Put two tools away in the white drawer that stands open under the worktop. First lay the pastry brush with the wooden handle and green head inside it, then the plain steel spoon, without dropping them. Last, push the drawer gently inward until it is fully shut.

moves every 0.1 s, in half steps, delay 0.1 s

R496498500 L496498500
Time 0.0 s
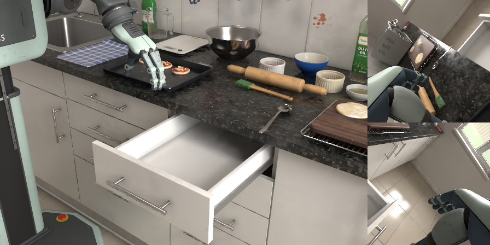C527 R479581457499600500578500437081t513490603i518589604m503589605r489590602e395510465 L499563576500600500422500563080t513510603i518411604m503411605r489410602e432488561

hold
Li501500500r500509501
Lm501500500r500536496
Li502500500m502500500r502553473
Lr502542457
Lr502519463
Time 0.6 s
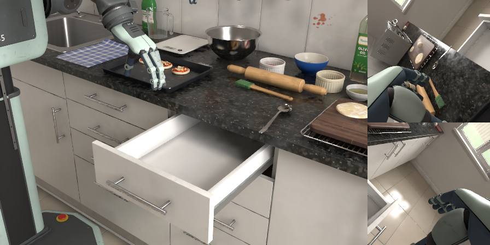C527 R479581457499600500578500437081t513490603i518589604m503589605r489590602e395510465 L498563576500600500422500563080t513510603i519411604m504411605r489448595e432488561

hold
hold
Lr500499496
R498504500 L498502500
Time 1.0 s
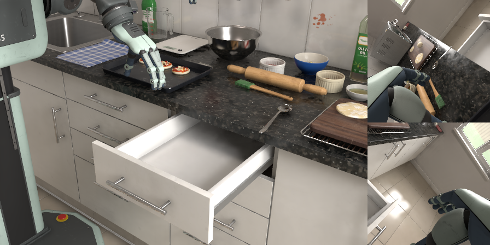C527 R479581457499600500578500437081t513490603i518589604m503589605r489590602e395510465 L499563576500600500422500563080t513511603i520411604m505411605r491467559e432488561

R498514500e502518500 L498512500e504516500
R496528500e502532500 L496528500e502532500
R496540500e502544500 L496540500e502542498
R496548500e504548498 L496550500e506544499
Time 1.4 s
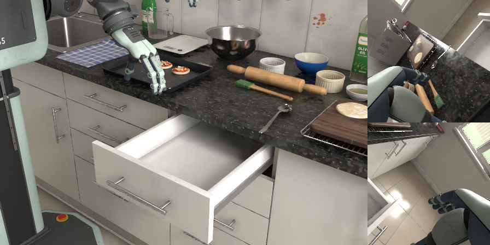C527 R479584457499600500578500437081t513490603i518589604m503589605r489590602e395513465 L499567576500600500422500563080t513511603i520411604m505411605r491466556e432491561

R496550500e504548498 L496550500e506544499
R498544500e502546500 L498544500e504544500
R498542500e502546500 L498542500e502544500
R496542500e502544500 L496540500e502544500
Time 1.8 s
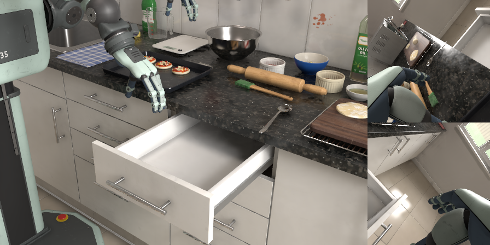C527 R479595457500600500578500437081t513490603i518589604m503589605r489590602e395523465 L499577576500600500422500563080t513511603i520411604m505411605r491466556e433500561

R496540500e502544500 L496538500e502542498
R496536500e502542500 L496536500e502542498
R496538500e502542500 L496538500e502542500
R496540500e502544502 L496540500e502542500
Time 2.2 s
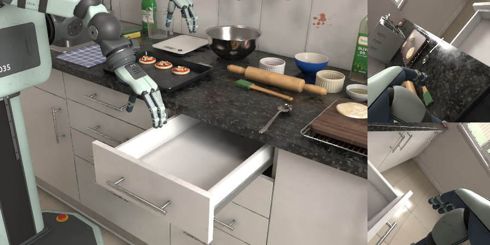C527 R479604457499600500578500437081t513490603i518589604m503589605r489590602e395532465 L499586576500600500422500563080t513511603i520411604m505411605r491466556e433509561

R498540500e502544502 L498540500e502542500
R498534500e502542502 L498534500e500542500
R498522500e498534502 L498522500e496536500
R496508500
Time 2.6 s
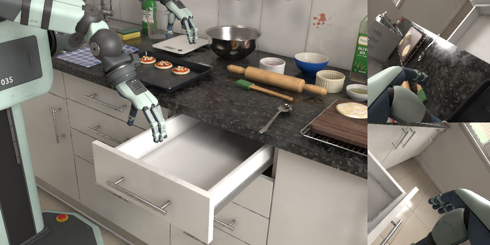C527 R479612457499600500578500437081t513490603i518589604m503589605r489590602e395541465 L499595576500600500422500563080t513511603i520411604m505411605r491466556e433518561

hold
hold
hold
hold
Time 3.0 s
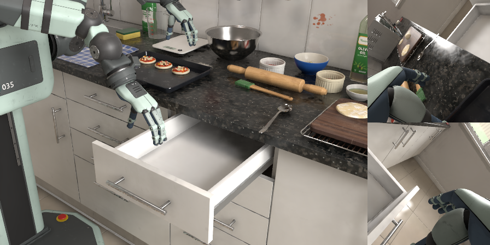C527 R479613457500600500578500437081t513490603i518589604m503589605r489590602e395543465 L498595576500600500422500563080t513511603i520411604m505411605r491466556e432520561

R494500499502500498500t500502501i500498501m500498500r500498500 L502500498500498500500t500498501i500505501m500502500
R488500499504500496500t500504501i500495501m500495500r500495500 L506498499500494500500t500495501i500508501m500506500e514508483
R480502496509500493500t500504501m500495500r500495500 L514498497500488500500t500492501i500510501m500509500e523514472
R472506493511500491500t500505500i500495500m500495500r500495500 L525498494500482498500t500490501i500510500m500510500
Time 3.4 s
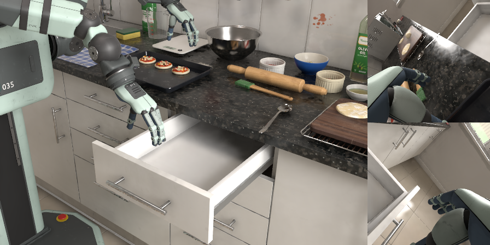C527 R478614457501600501578500437081t513492604i518586605m503587605r490587602e394542464 L500596576500600500421500561080t513508604i520416605m505413605r491466556e433521560

R465510491515500487500t500506500i500495500m500495500r500495500 L533500493500478498500t500490500i500510500m500510500
R459512492517500486500t500505500i500495500m500495500r500495500 L539500492500474500500t500489500i500510500m500510500
R454514494520500484500t500505500i500495500m500495500r500495500 L543500492500470500500t500489500i500511500m500511500
R454516496522500484500t500506500i500495500m500495500r500495500 L549500492500468498500t500489500i500504500m500511500
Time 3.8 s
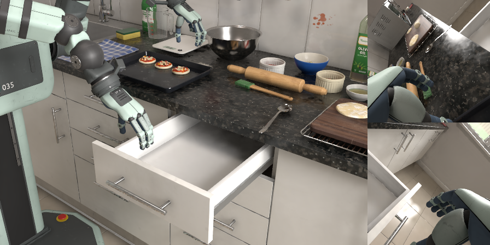C527 R472616456509599511578500437069t513499604i518579605m503581605r490581602e386541453 L507596574500600500413500549055t513496605i520429606m505426605r491466556e437523555

R454520496524500482500i500495500m500495500r500495500 L551500493500466498500t500496500i500504500m500505500
R454522498522500482500t500505500i500495500m500495500r500495500 L549500492500466500500t500497500m500504500
R452524500522500482500t500505500i500495500m500495500r500495500 L549500490500466500500t500501500i500501500m500501500
R452526502522500482500t500505500i500495500m500495500r500495500 L551500491500468498500t500492499i500505499m500505499r500500499
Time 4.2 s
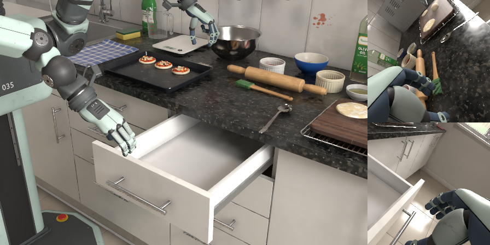C527 R463620455522594527578500437056t513505604i518573605m503574605r490574602e374544440 L518596572500600500403500526039t513487605i520436606m505435605r491466556e440527550

R453528504524500482500t500505500i500495500m500495500r500495500 L549502490500468498500t500499500i500501500m500501500r501500500
R455528506524500482500t500505500i500495500m500495500r500495500 L549504490500466498500t500498500i500501500m500501500
R459530506522500482500t500505500i500495500m500495500r500495500 L549504490500466498500t500501500i500498500m500499500
R463532507522498482500t500504500i500495500m500495500r500495500 L551504491500466500500i500499500m500499500
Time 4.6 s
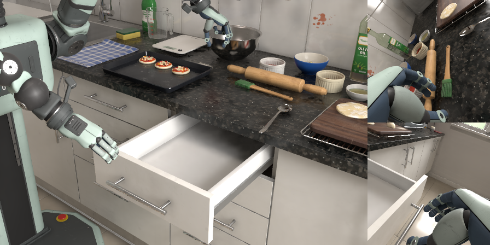C527 R454625457534584542578500437044t513511604i518567605m503568605r490568602e362552428 L529597570500600500400500501033t513484605i520438605m505438605r492466556e445531545

R463536507524498482500t500504500i500495500m500495500r500495500 L551508491500466500500r499500500
R463536509524500482500t500504500i500495500m500495500r500495500 L549508490500466498500
R463536511522500482500t500504500i500495500m500495500r500495500 L549510488500468498500
R465536513522500482500t500504500i500495500m500495500r500495500 L551512489500468500500
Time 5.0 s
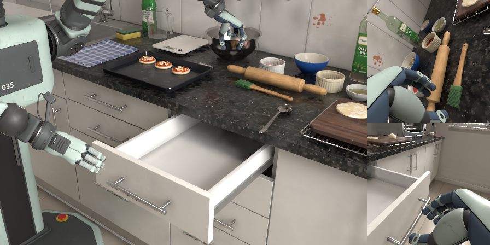C527 R447632459544571555578500437033t513516604i517560605m504562605r490562602e351566419 L540599568500600500403500477034t513484604i520437605m505437605r492466556e451536542

R466536517522500482500t500504500i500495500m500495500r500495500 L549514490500466500500
R468536519522500482500t500504500i500495500m500495500r500495500 L547518490500466500500
R470538517524500482500t500504500i500495500m500495500r500495500 L545520490500468498500
R472538516524500482500t500504500i500495500m500495500r500495500 L543522490500468498500
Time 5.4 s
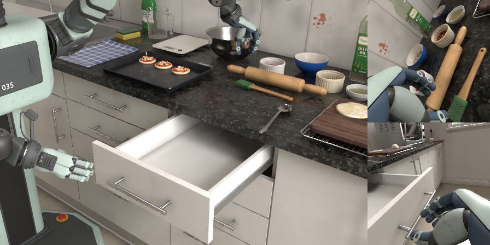C527 R440640462552555565578500437022t513520604i517554605m504556605r490555602e342582414 L551602565500600500412500453034t513484604i520437605m505437605r491466556e459543542

R474538518522500482500t500505500i500494500m500495500r500495500 L541526490500468500500
R476536518520500482500t500505500i500494500m500495500r500495500 L537530491500470500500
R480532516518500484500t500505500i500494500m500495500r500495500 L531532495500478500500
R483530514517500486500t500505500i500494500m500495500r500495500 L522532496500484500500
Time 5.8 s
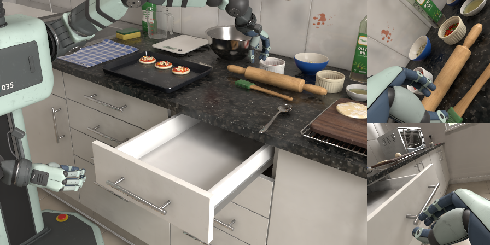C527 R435647466558537572578500437010t513526605i518547606m504549605r490549602e339596414 L560607563500600500425500434034t513484604i520437605m505437605r491466556e467552544

R485524513515500489500t500505500m500495500r500495500 L512530499
R485520511513500491500t500505500m500495500r500496500 L506526499
R489514507509500493500t499505500 L502516500
R493510507505500494500t500506500 L500510500
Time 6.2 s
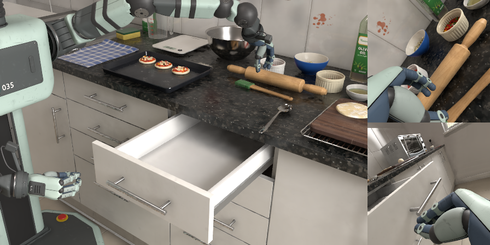C527 R432652468561524576578501437000t513531605i517541605m504543606r490543602e340604415 L564614562500600500430500429034t513484604i520437605m505437605r491466556e472559545

Rt500506498i500498499m500498499
Rt501512495i499494497m500497498 L496502500
Rt502516493i499492496m500496497
Rt506535478i498480489m501490494
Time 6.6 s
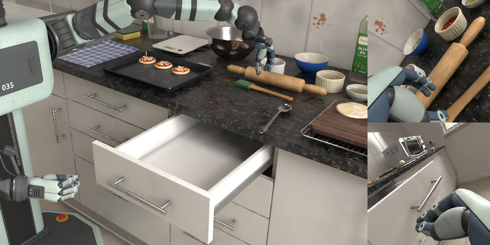C527 R432654469561521576578500437000t512534605i517540605m503541605r490542602e341607416 L564616562500600500430500429034t513484604i520437605m505437605r491466556e472560545

Rt507537476i498479488m501490494
Rt508534477i498480488 L498498502
Rt507528483i498484491m501491495
R498498502t506523487i498487493m501492496
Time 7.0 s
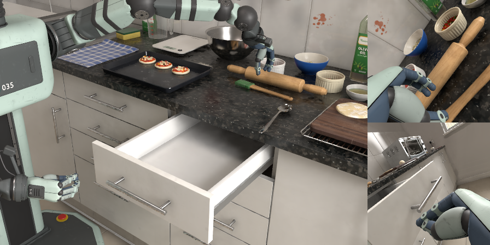C527 R432654469561521576578500437000t511540602i517537604m503541605r490542602e341607416 L564616562500600500429500429034t513484604i520437605m505437605r491466556e472560545

Rt505522488i498488494
Rt504518490i498490494m499493496
R498498500t504520489i498489494
Rt504521488i498488493m499492495
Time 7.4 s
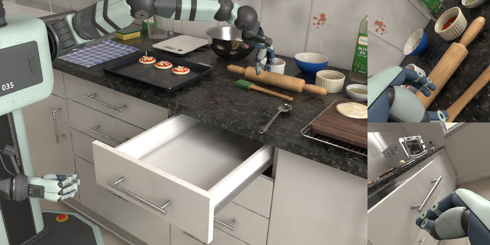C527 R432654469561521576578500437000t512540602i518538604m505542605r490542602e341607415 L564616562500600500429500429034t513484604i520437605m505437605r491466556e472560545

Rt507530479i497483489m501489493
Ri498482489 L496502502
Ri498483490 L494506501
Rt507529480 L494512501
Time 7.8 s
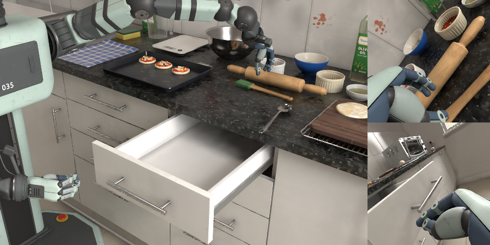C527 R432653469561521576578500437000t511542602i517537603m503542605r490542602e340607415 L564616562500600500429500429034t513484604i520437605m505437605r491466556e472560545

L492518503
L492524503500498498500
L494526503
L496526502
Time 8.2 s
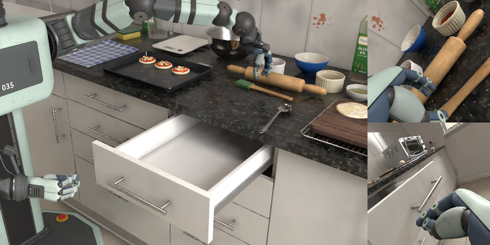C527 R432653469561521576578500437000t511542601i517537603m503542605r490542602e340607415 L563621563501600500430500429034t513484604i520437605m505437605r491466556e471560543

L498526500
L498524500
L496522502500498500500
L496516502
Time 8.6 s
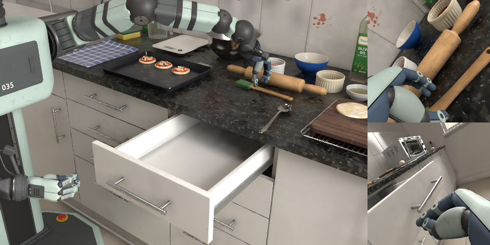C527 R432653469561521576578500437000t511542601i517537603m503542605r490542602e340607415 L563626563501600500430500428034t513484604i520437605m505437605r491466556e472563542

L498510500
L498506500
hold
hold
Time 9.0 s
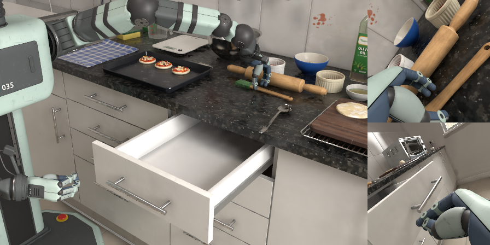C527 R432653469561521576578500437000t511542601i517537603m503542605r490542602e340607415 L563629562501600500431500428034t513484604i520437605m505437605r491466556e473564542

hold
hold
hold
L496496502
hold
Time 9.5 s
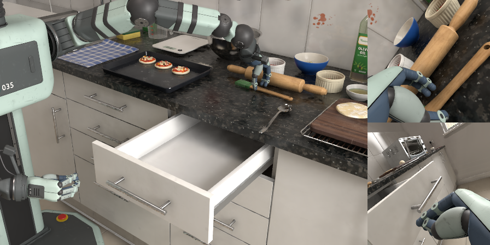C527 R432653469561521576578500437000t511542601i517537603m503542605r490542602e340607415 L563629562501600500431500428034t513484604i520437605m505437605r491466556e472564542

hold
hold
hold
L498500502
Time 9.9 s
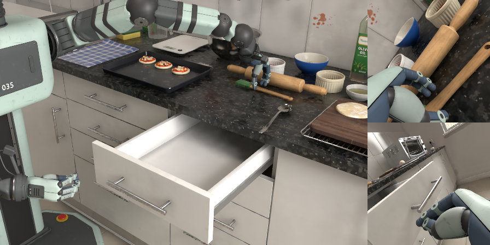C527 R431653469561521576578500437000t511542601i517537603m503542605r490542602e340607415 L562628563501600500431500428034t513484604i520437605m505437605r491466556e472564542

hold
L498502502
hold
L498502500
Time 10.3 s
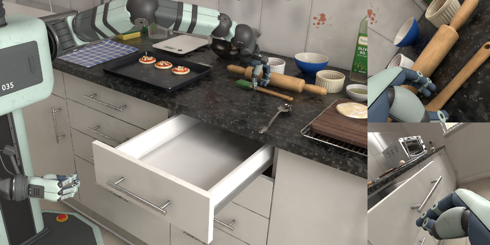C527 R432653469561521576578500437000t511542601i517537603m503542605r490542602e340607415 L562629563501600500431500428034t513484604i520437605m505437605r491466556e472564542

hold
hold
L498500502
L498502502
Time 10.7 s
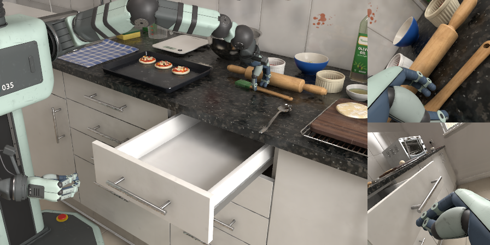C527 R432653469561521576578500437000t511542601i517537603m503542605r490542602e340607415 L562629562501600500431500428034t513484604i520437605m505437605r491466556e472564542

hold
L498502502
hold
L498502502
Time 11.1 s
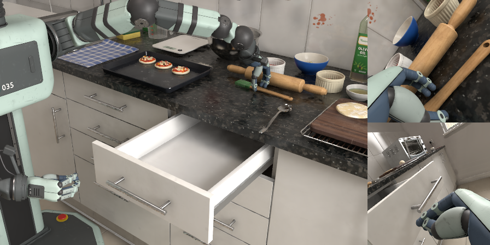C527 R432653469561521576578500437000t511542601i517537603m503542605r490542602e340607415 L562630563501600500431500428034t513484604i520437605m505437605r491466556e473564542

hold
L498500500
L498500500
L498502500
